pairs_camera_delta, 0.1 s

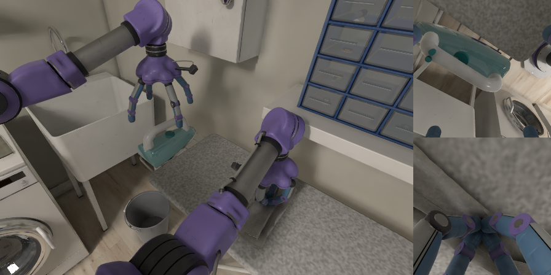R 195 193 681, 3 81 58, 67 -45 59, 7, tips 0 -14 178, 11 -1 177, 0 12 178, -12 -1 178. L -150 -102 730, -3 79 61, 59 51 -63, 195, tips 0 110 179, 110 0 179, 0 -110 179, -110 0 179. Camera 1463, 3 -79 -61

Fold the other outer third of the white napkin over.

R: position x=+0 y=+2 z=+1 grip=+1 thumb thumb_x=+0 thumb_y=+0 thumb_z=+1 index index_x=+2 index_y=+1 index_z=+1 middle middle_x=+0 middle_y=+0 middle_z=+1 ring ring_x=+1 ring_y=+0 ring_z=+0 | L: position x=+0 y=+0 z=+0
